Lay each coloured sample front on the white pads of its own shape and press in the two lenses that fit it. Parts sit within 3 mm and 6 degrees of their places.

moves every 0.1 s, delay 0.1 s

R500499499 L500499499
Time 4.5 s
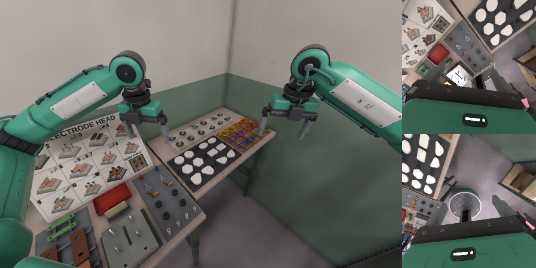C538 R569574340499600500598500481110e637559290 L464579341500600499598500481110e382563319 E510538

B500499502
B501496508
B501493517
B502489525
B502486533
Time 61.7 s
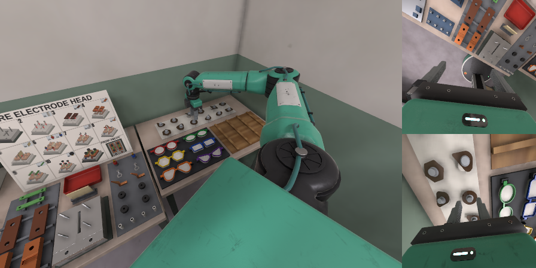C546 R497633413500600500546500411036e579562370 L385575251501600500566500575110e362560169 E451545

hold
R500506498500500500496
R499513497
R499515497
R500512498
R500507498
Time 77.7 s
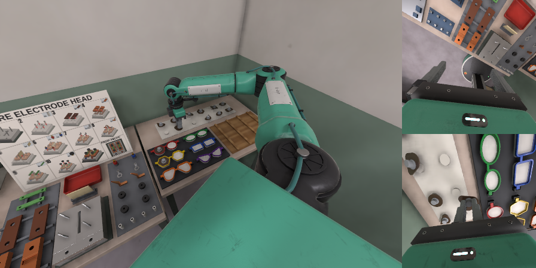C546 R478630389500600501541501409014e569562373 L385575251501600500566500575110e362560169 E451545

R497499447499506500500
R498499447500506500500
R497499447500506500500
R497499447499506500500e485502503
R497499448499506500500e484500504
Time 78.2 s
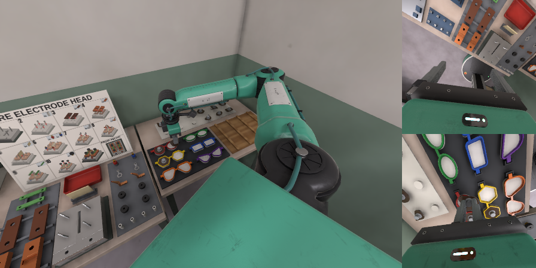C546 R475630362500600501531501405014e568564373 L385575251501600500566500575110e362560169 E451545

R497499448500506500500
R497500448500506500500
R498503452499506500500
R498506459499505500500
R499509472499503500500
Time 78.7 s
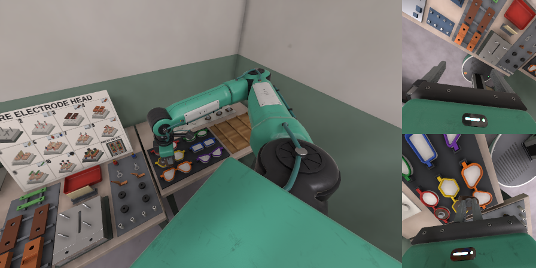C546 R473631335500600500520500402014e557566376 L385575251501600500566500575110e362560169 E451545

R500511486
R501507495
hold
hold
hold
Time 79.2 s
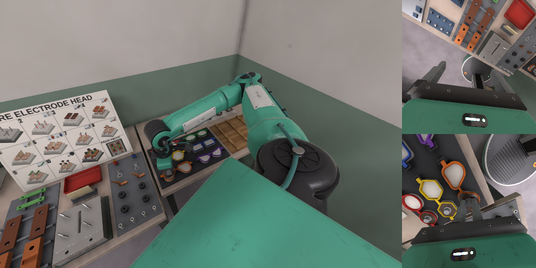C546 R473635327500600500517500402014e552569376 L385575251501600500566500575110e362560169 E451545

hold
hold
R501500500
hold
hold
R501499500
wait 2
R501503499
R501507498
R501508498
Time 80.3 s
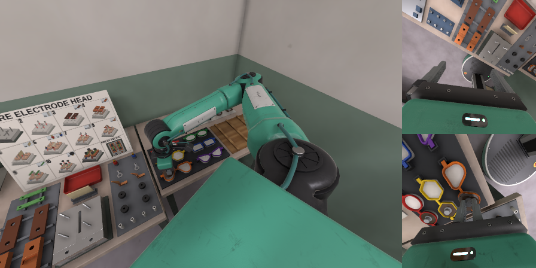C546 R473635328500600500517500402014e552569376 L385575251501600500566500575110e362560169 E451545

R501506499
R501505499
R501505499
R501504499
R501505499
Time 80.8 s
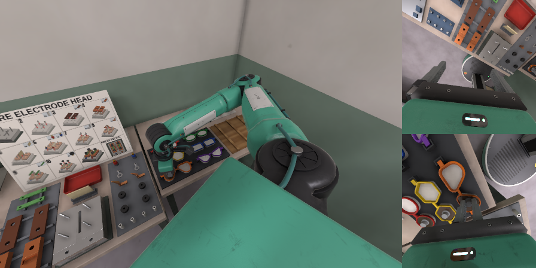C546 R473639327500600500517500402014e552571375 L385575251501600500566500575110e362560169 E451545

R501505499500500500500
Re499499501
hold
hold
R501503499
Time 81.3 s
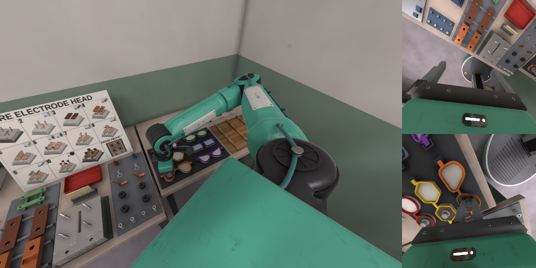C546 R473639328500600500517500402014e552570376 L384576251501600500566500575110e362560170 E451545

R501502499500500500518
R501501499
hold
R501498500
R501496500
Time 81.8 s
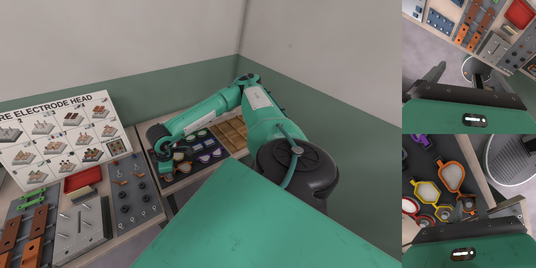C546 R473639327500600500517500402032e552570375 L385575251501600500566500575110e362560169 E451545

R500487500
R499478504500500500504
R494474520500498500500
R489476537500495500500
R486484548500494500500
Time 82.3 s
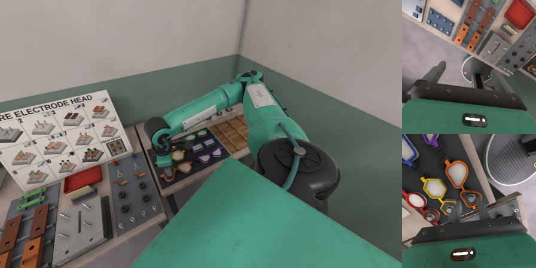C546 R472632331500600500519500402036e554567376 L385575251501600500566500575110e362560170 E451545

R485493552500494500500
R485498554500494500500e500495500
R484500554501494500500e496494501
R484500554501494500500
R484499554501494500500
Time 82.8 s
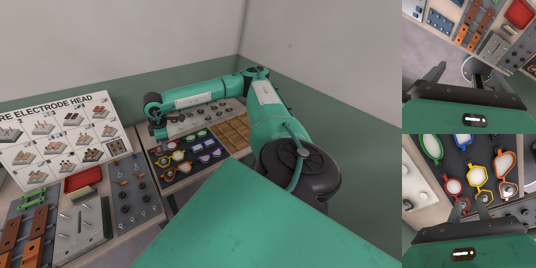C546 R464628359500600500529500404036e556563376 L385575251501600500566500575110e362560169 E451545

R484499554501494500500
R484500553501494500500
R485500553501494500500
R485501553501494500500
R485503550501494500500
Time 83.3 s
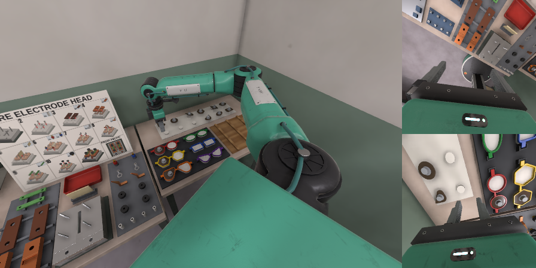C546 R456627388500600500540500408036e549563376 L385575251501600500566500575110e362560169 E451545

R486506544501494500500
R491510530
R495512515
R499508505
hold
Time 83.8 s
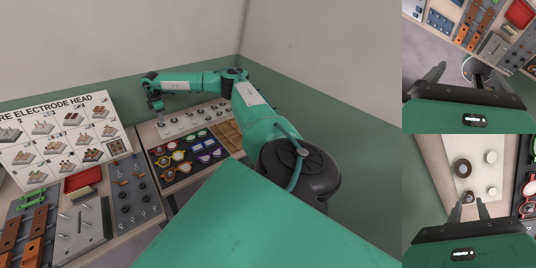C546 R451632407500600500547499412036e539566376 L385575251501600500566500575110e362560169 E451545

hold
hold
hold
hold
R498507497500500500496
R496514495
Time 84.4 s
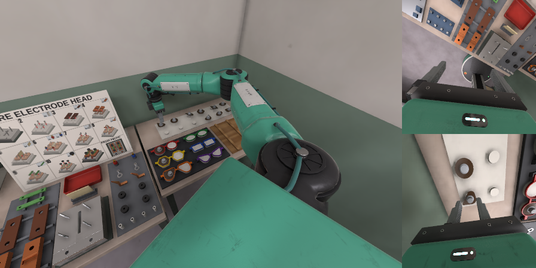C546 R450632408500600500547500412036e538566376 L385575251501600500566500575110e362560169 E451545

R497516496
R500511498
R501507499
R501504499500500501468
hold
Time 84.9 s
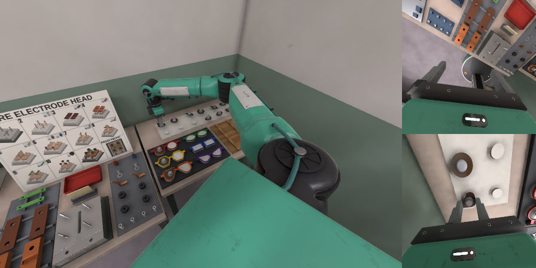C546 R449639406500600500547500412032e537569376 L385575251501600500566500575110e362560169 E451545

R501499499500500500500
hold
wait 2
R500497499
R500489499
R503481497500499500500
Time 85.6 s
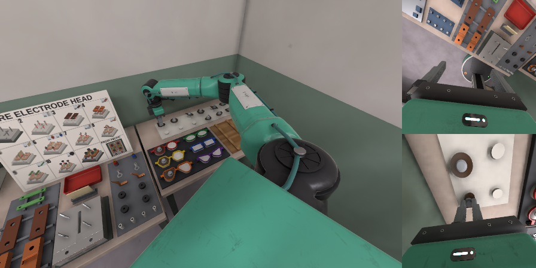C546 R449639406500600500547500412014e537569376 L385575251501600500566500575110e362560169 E451545

R514477487500497500500e516487502
R526478476500495500500
R535485468500494500500
R538493465499493500500
R539498464499493500500
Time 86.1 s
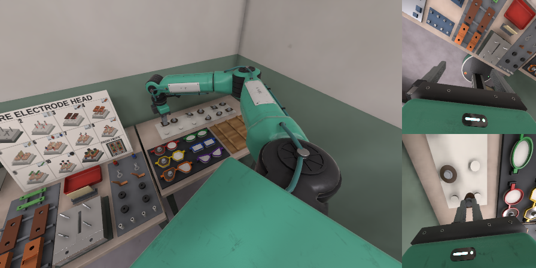C546 R460630396500600501553501415014e549564376 L385575251501600500566500575110e362560169 E451545

R539499464499494499500
R539499464499494499500
R539499464499493500500
R539500464499493500500
R539500464499493500500
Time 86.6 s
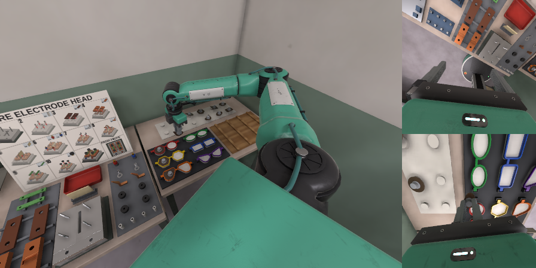C546 R480630378499600500563501423014e571563373 L385576251501600500566500575110e362560169 E451545

R539499464500493499500
R538499464500493499500
R538500463499494500500
R538500464499494500500
R535503467500493500500
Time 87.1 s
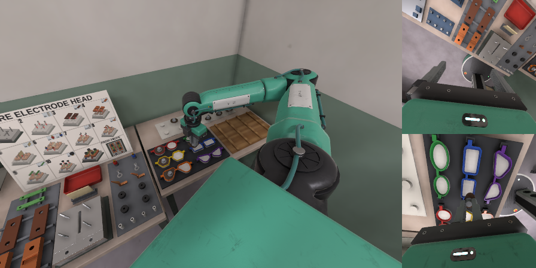C546 R500630359499600500572501431014e591562365 L384576251501600500566500575110e362560169 E451545

R530506472500493500500
R520510481
R510511490
R504508496
hold
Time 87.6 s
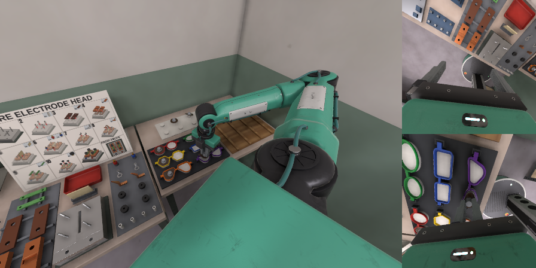C546 R511635349500600500577501436014e602560358 L384576251501600500566500575110e361560170 E451545

hold
hold
hold
R499503498
R499507498500499500500
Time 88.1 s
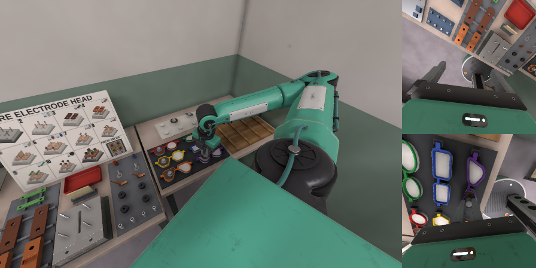C546 R511635349500600500577501436014e602560358 L384576251501600500566500575110e361560170 E451545

R499507498
R500505499
R501505499
R501505499
R500504499
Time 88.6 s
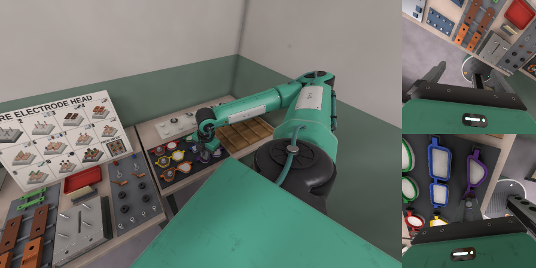C546 R511639348500600500577500437014e601561358 L384576251501600500566500575110e361560169 E451545

R500505499
hold
hold
hold
R500503499
R500502499500500500518
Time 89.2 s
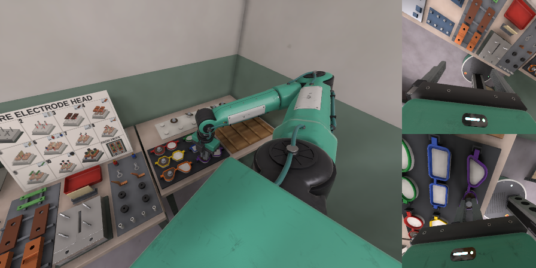C546 R510639349500600501577500437014e600561359 L384576251501600500566500575110e361560170 E451545

R500501499
R500500499
hold
R500497499
R500489500
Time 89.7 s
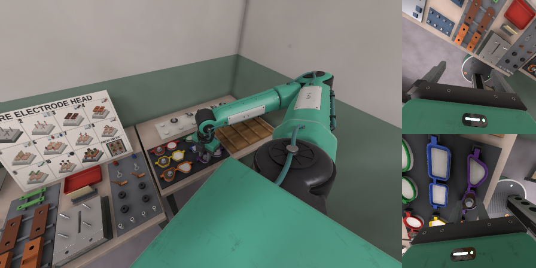C546 R510640348500600500577500437032e600561359 L384576251501600500566500575110e361560170 E451545

R501480503500501500504
R502475516500503500500
R503476532500506500500
R505484544500508500500
R505493549500508500500
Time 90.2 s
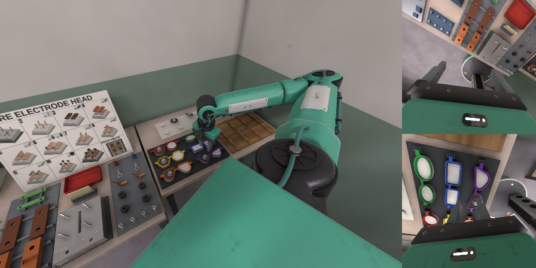C546 R511629358500600500573500432036e603559357 L384576251501600500566500575110e361560170 E451545

R505497551500507500500
R505499551500507500500
R505499550501508500500
R505499550501508499500
R505499551501508499500
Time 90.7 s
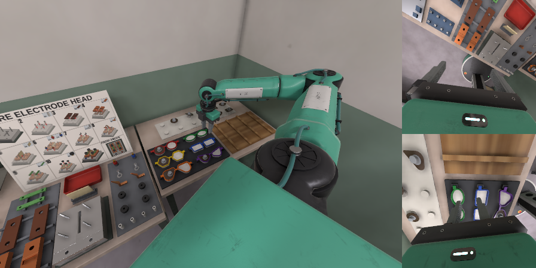C546 R514628385500600500563500422036e603559357 L384576251501600500566500575110e361560169 E451545

R505500551501507500500
R505500550501507500500
R505501549501508500500e482499512 Le499500501
R505503546501508500500e481499512
R504505540501507500500e481501511
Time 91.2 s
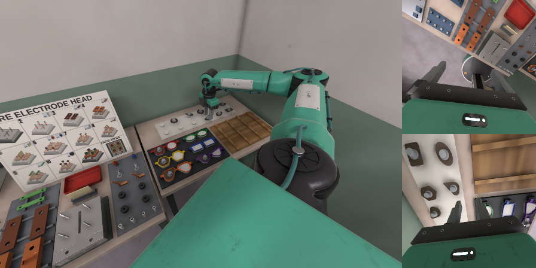C546 R517629412500600499551500414036e596561361 L384576251501600500566500575110e361560169 E451545

R502509526
R501510513
R501507503
R500501499501501500500
hold
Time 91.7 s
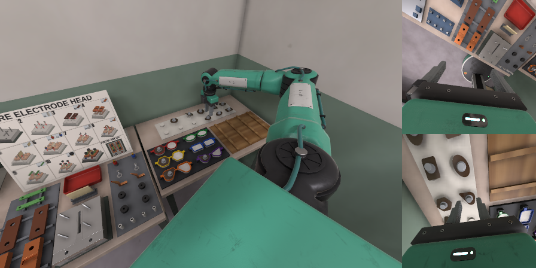C546 R518633422500600500547500412036e590561365 L384575251501600500566500575110e361560169 E451545

R500498499
hold
hold
hold
R500498498
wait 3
R499507499500500500496
R499514499
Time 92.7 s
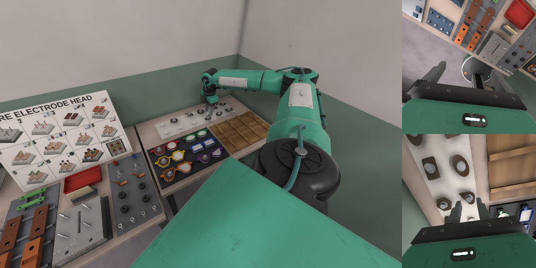C546 R518633422500600500547500411036e591561365 L384575251501600500566500575110e361560169 E451545

R499515499
R500511499
R500507498
R500504498500500500468
hold
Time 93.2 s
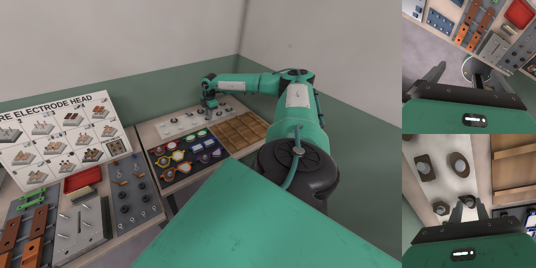C546 R518640422500600500546500411032e589562365 L384575251501600500566500575110e362560169 E451545

R501499499
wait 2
R500499499
R500497499
R500489498
R501480495
R503476479501502500500
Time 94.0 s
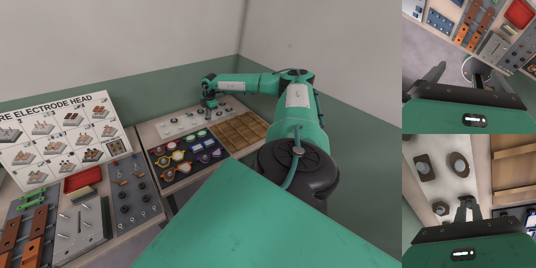C546 R518639422500600500546500411014e589562365 L384575251501600500566500575110e362560169 E451545

R505478462501505500500
R506486451500507500500
R507493447499507500500
R507498446499507500500
R507499445499507500500
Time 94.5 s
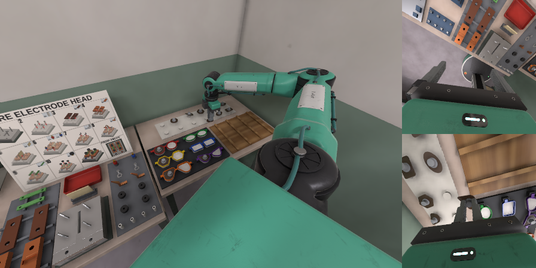C546 R520630403500600501539501408014e601559358 L384575251501600500566500575110e361560169 E451545

R507499445499507500500
R507499445499507500500
R507499445499508501500
R507500446500508501500
R507502450500507500500e512501489
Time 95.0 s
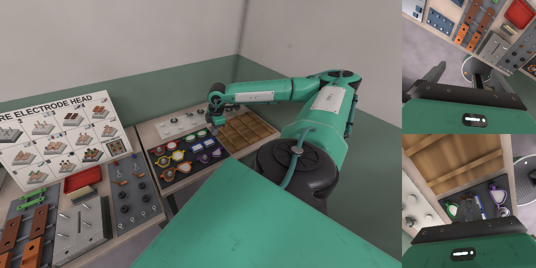C546 R523630375500600500526500404014e612557350 L384575251501600500566500575110e361560170 E451545

R506505456499506500500
R504508470499504500500
R502510484
R501507493
hold
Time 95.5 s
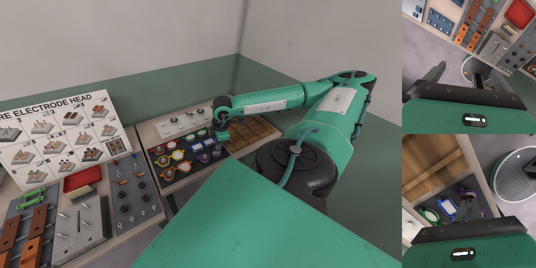C546 R525633357500600500518500402014e616556346 L384574251501600500566500575110e361560170 E451545

hold
hold
R500504499500501500500
R499508499500502500500
R499508499
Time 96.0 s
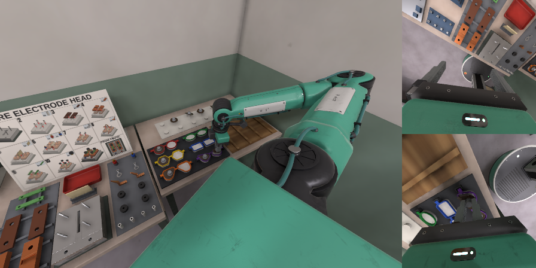C546 R525635356500600500517500401014e615556346 L384574251501600500566500575110e361560170 E451545

R500506499
R501505499
R500504499
R500504499
R500504499
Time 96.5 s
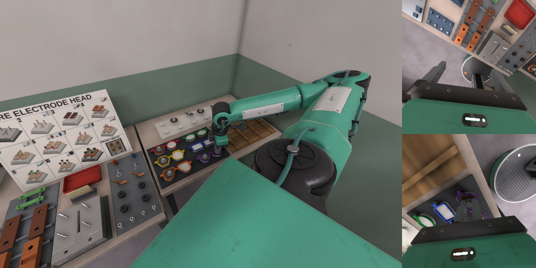C546 R525638356500600500516500401014e614556347 L384574251501600500566500575110e361560170 E451545

R500504499
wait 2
R500503499
R500501499500500500518
R500500499
hold
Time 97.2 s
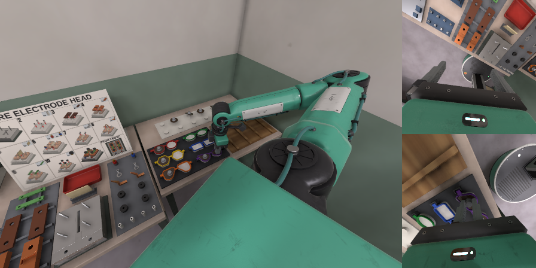C546 R525638356500600500516500401026e614556347 L384575251501600500566500575110e361560170 E451545

hold
R501496499
R501488500
R501479503500499500504
R503475518500497500500
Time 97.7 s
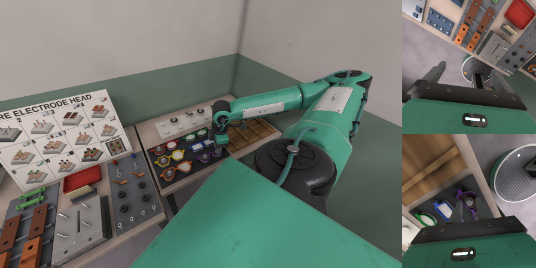C546 R525635357500600500516500401032e615556347 L384574251501600500566500575110e361560170 E451545

R505476535500495500500
R506484547500494500500
R507493551500494500500
R507498552500494500500
R508499552501494500500
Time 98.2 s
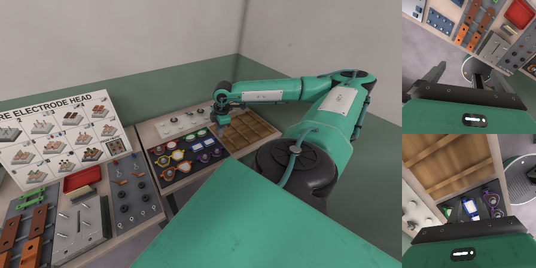C546 R528627378500600499525499403036e615555346 L384574251501600500566500575110e361560170 E451545

R508499552501494500500
R507499552501494500500
R507499553501493499500
R507500553501493499500
R507500552501494500500e478503517
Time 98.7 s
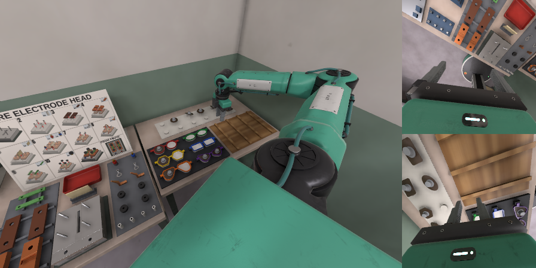C546 R532627406500600499537499407036e609557352 L384574251501600500566500575110e361560170 E451545

R507500552501494500500e477502518
R507502549501494500500e474502518 Le499499500
R506506542501494500500e475503517 Le499501501
R504509528
R502510514
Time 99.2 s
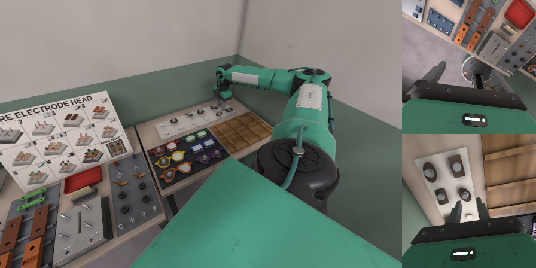C546 R536631431499600499546500411036e597560360 L384576251501600500566500575110e361561169 E451545

R501507504501500499500
hold
hold
hold
R498506496500500500496
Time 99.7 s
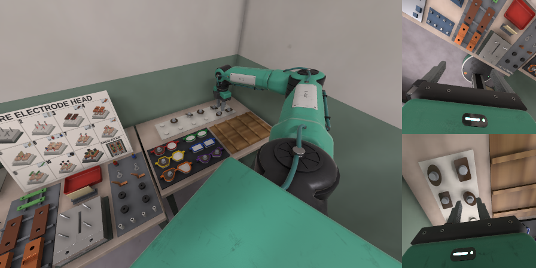C546 R536634434500600500547500412036e595561362 L384576251501600500566500575110e361561169 E451545

R496513494
R497515495
R499511498
R501507499
R501504499500500500468
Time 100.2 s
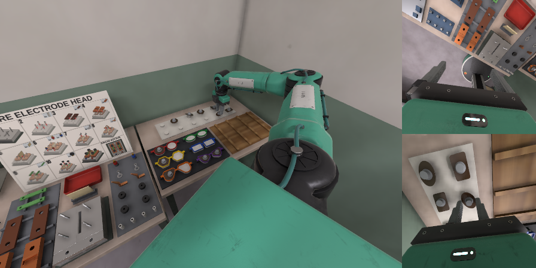C546 R535640433500600500547500412032e594562363 L384576251501600500566500575110e361561169 E451545

hold
R500498498
hold
R500498499
hold
R500497499
R499488498
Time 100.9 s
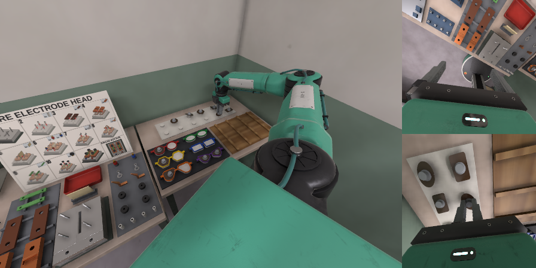C546 R535641433500600499547499412014e593562363 L384576251501600500566500575110e361561169 E451545

R497479496
R488476484501503500500
R477478470501507500500
R469485460500509500500
R467493458500509500500
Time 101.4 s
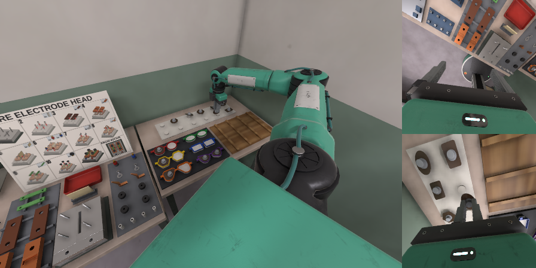C546 R528631424500600501541501409014e596561361 L384576251501600500566500575110e361561169 E451545

R467498457499509500500
R467499457499509501500
R466499457500509501500
R466499456500509501500e488500508
R466499456500509500500e484498510
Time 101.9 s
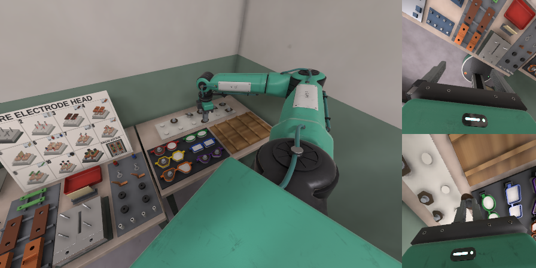C546 R510631402500600500525500403014e595561362 L384576251501600500566500575110e361561169 E451545

R467499458500509500500e481500510
R469502460500508500500e480504510
R474505465499508500500
R483509476499505501500
R491511487500502501500
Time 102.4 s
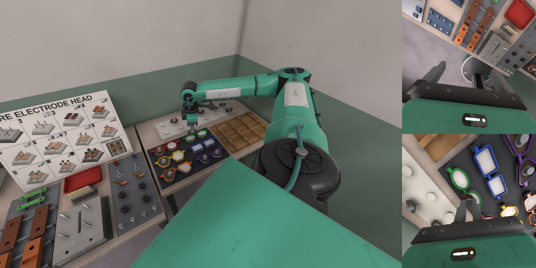C546 R494632382501600500510500400014e586561367 L384576251501600500566500575110e362560169 E451545

R497507495
hold
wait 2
R500503498500499500500
R500507497500498500500
R500508498
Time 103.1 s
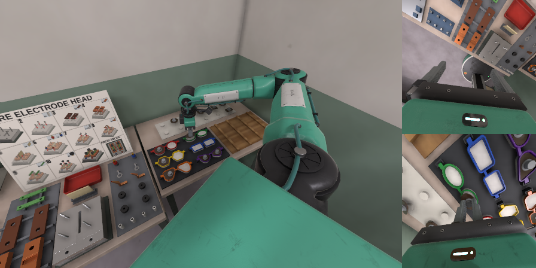C546 R493635381500600500510500400014e584563368 L384576251501600500566500575110e362560169 E451545

R500506499
R500505499
R501504499
R500504499
R500505499
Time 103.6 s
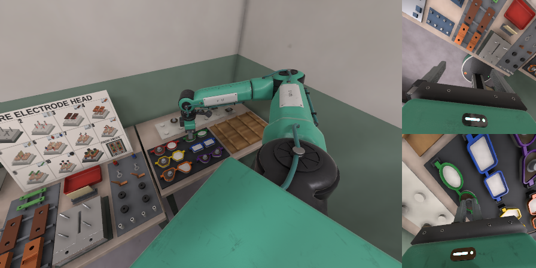C546 R493639380500600500511500401014e583563368 L384576251501600500566500575110e362560169 E451545

hold
hold
R500503499
R500501499500500500518
R500500499
